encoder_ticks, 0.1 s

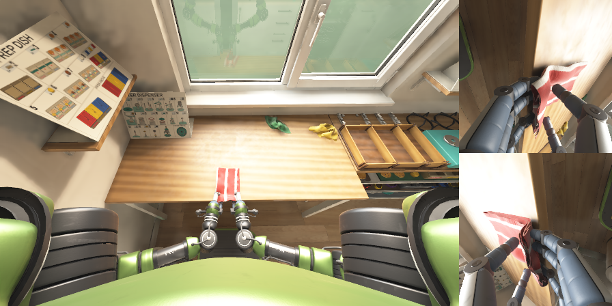R joints -74 -31 108 -83 -68 -71, 317 -33 807, 62 15 -77, -79 6 -61, 19, tips 0 -35 146, 12 0 147, -12 1 147. L joints -72 -34 109 -84 -65 -69, 316 56 804, 61 -16 -78, 79 6 61, 19, tips 0 36 145, 12 0 147, -12 0 147. Torso joints 648. Base. Head 0 58. Camera 100 0 1640, 53 0 -85, 0 -100 0
1200,1694,3278,1105,1273,1239,19,0,-35,146,12,0,147,-12,1,147,1229,1657,3292,1093,1308,1259,19,0,36,145,12,0,147,-12,0,147,648,0,0,2048,2047,2708

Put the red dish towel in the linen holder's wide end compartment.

1201,1694,3278,1105,1273,1239,14,0,-30,146,12,1,147,-12,1,147,1229,1657,3292,1093,1308,1259,14,0,31,145,12,0,147,-12,0,147,648,0,0,2048,2047,2708
